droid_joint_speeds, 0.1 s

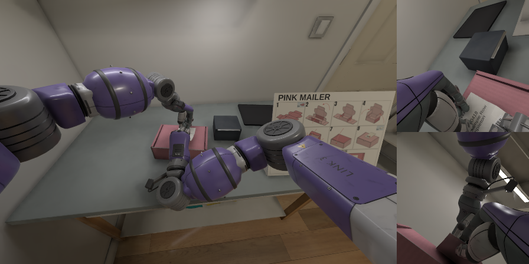R joints 105 13 -115 106 -24 -113 108, 569 -4 886, 84 -19 -50, 50 -5 86, 0, tips 15 43 124, 20 54 125, 4 53 125, -12 50 120. L joints 123 15 -100 66 91 -53 9, 639 -22 873, -10 8 -99, -72 68 13, 14, tips 15 -32 125, 21 -61 125, 4 -61 125, -13 -62 121. Torso joints 350. Base. Head -9 41. Camera 192 -12 1237, 74 -11 -66, -15 -99 0

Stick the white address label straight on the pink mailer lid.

[0.00, -0.01, 0.00, -0.02, 0.01, 0.01, 0.00, 1.00, 0.000, 0.000, 0.000, 0.000, 0.000, 0.000, 0.000, 0.000, 0.000, 0.000, 0.000, 0.000, -0.04, 0.01, -0.02, 0.00, -0.01, 0.04, -0.01, 0.86, 0.000, 0.000, 0.000, 0.000, 0.000, 0.000, 0.000, 0.000, 0.000, 0.000, 0.000, 0.000, 0.000, 0.000, 0.000, 0.00, 0.00, 0.00]
